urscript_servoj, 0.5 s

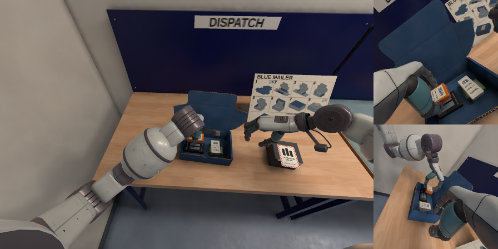R joints 39 79 -49 123 97 -40 -34, 484 -266 171, 8 15 -99, 44 88 17, 37, tips 21 29 153, 30 86 154, 6 87 154. L joints 32 20 -46 123 8 -98 45, 538 -16 110, 0 0 -100, -99 11 1, 40, tips 22 -26 153, 30 -86 154, 6 -87 154. Torso joints 568. Base. Camera 106 4 695, 65 3 -76, 5 -100 0
servoj([0.6817, 1.3776, -0.8522, 2.1541, 1.7012, -0.6930, -0.6008]) # right
rq_move(175) # right
set_thumb([0.021, 0.029, 0.153]) # right
set_index([0.030, 0.086, 0.154]) # right
set_middle([0.006, 0.087, 0.154]) # right
servoj([0.5590, 0.3487, -0.7946, 2.1416, 0.1385, -1.7024, 0.7781]) # left
rq_move(170) # left
set_thumb([0.022, -0.026, 0.153]) # left
set_index([0.030, -0.086, 0.154]) # left
set_middle([0.006, -0.087, 0.154]) # left
set_torso([0.568])
set_base([0.000, 0.000, 0.0000])

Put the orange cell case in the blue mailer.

rq_move(174) # right
set_index([0.031, 0.087, 0.154]) # right
servoj([0.4942, 0.3693, -0.8299, 2.0768, 0.0767, -1.5818, 0.8110]) # left
rq_move(201) # left
set_thumb([0.022, -0.034, 0.152]) # left
set_index([0.030, -0.081, 0.154]) # left
set_middle([0.006, -0.084, 0.154]) # left
set_base([0.000, 0.000, 0.0001])
